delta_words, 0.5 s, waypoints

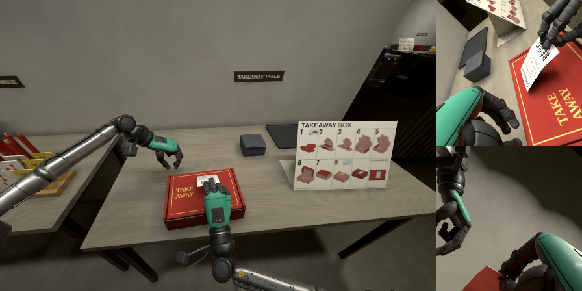R -30 428 319, -16 28 95, -2 -96 28, 0, tips 15 41 123, 24 51 125, 7 51 125, -10 42 56, -22 41 51. L -175 433 411, 0 100 0, -94 0 -35, 12, tips 15 -33 125, 24 -60 125, 6 -60 125, -10 -40 66, -21 -39 59. Base. Head -5 35. Camera 1367, 0 63 78, 100 -1 0

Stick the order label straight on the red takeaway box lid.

R left 1 down 4 away 1 tipaway 0t501513495i498491496m499493496r499500501l500500500 L right 9 down 1 near 3 tipaway 0 close 1t500500500i500501500m500500500r500500500l500500500 B500500500
